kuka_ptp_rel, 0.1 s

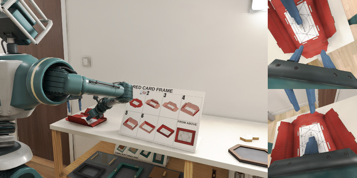R joints 75 27 -105 81 -48 30 -70, 489 27 817, 3 78 -63, 100 -2 1, 0. L joints 83 37 -95 92 -91 76 -72, 484 140 859, -3 -12 -99, -80 59 -5, 60. Torso joints 376. Base. Camera -461 -854 1287, 85 48 -21, 50 -87 1

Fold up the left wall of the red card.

L: PTP_REL {A1 0.07, A2 0.10, A3 -0.15, A4 -0.15, A5 -0.26, A6 0.33, A7 -4.09}
